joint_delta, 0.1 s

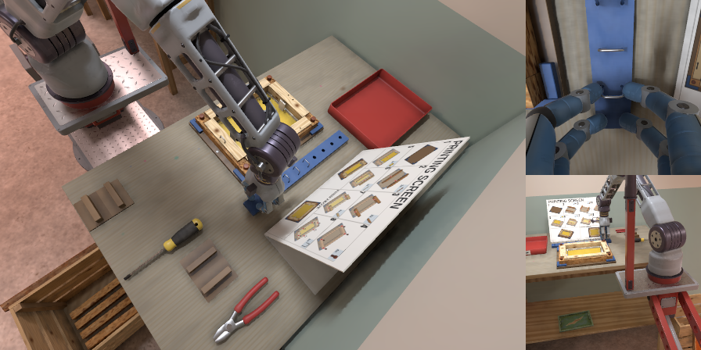R joints -17 44 89 0 47 17, 890 188 854, 0 0 -100, 100 0 0, 20, tips 18 -18 147, 18 18 147, -18 14 145, -18 -15 145. Torso joints 380. Base. Camera 1036 -15 1505, -27 35 -90, 65 75 10

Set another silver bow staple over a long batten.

R500496501500503501485t500503499i500497499m500502501r500499501 B500500500
